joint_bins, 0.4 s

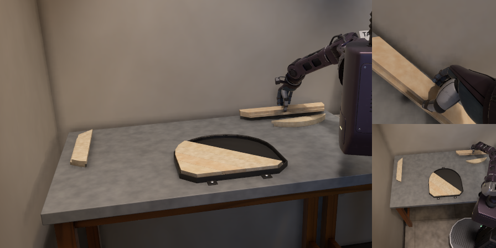R joints 42 92 -75 53 91 -31 37, 301 -741 40, 4 2 -100, 42 -91 0, 43, tips 13 12 105, 17 68 105, 3 69 105, -11 69 102, -23 64 92. Torso joints 654. Base. Camera 187 912 527, 29 -90 -32, -95 -29 -5

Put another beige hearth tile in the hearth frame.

133 145 137 151 128 119 119 90 128 128 128 128 128 128 128 128 128 128 128 128 128 128 128 128 128 128 128
